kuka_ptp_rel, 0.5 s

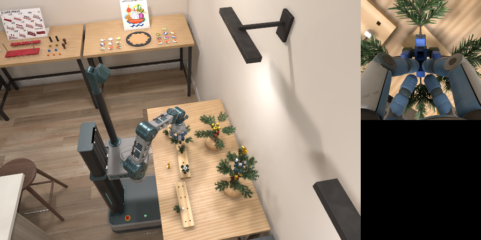R joints 72 -114 22 92 0 66 131, 413 114 128, 0 0 -100, 1 -100 0, 19, tips 0 -17 156, 16 0 157, 0 21 158, -21 0 158. Torso joints 592. Base. Camera 303 -984 1665, 7 63 -77, 99 -12 -1

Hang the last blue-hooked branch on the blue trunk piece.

PTP_REL {A1 -0.76, A2 0.86, A3 -1.34, A4 -1.06, A5 -0.02, A6 2.42, A7 -0.08}
GRIP(22.1)
SET_thumb({thumb_x 0.0, thumb_y -1.4, thumb_z 1.0})
SET_index({index_x 2.3, index_y 0.0, index_z -0.1})
SET_middle({middle_x 0.0, middle_y -1.4, middle_z 0.0})
SET_ring({ring_x 1.0, ring_y 0.0, ring_z 0.0})
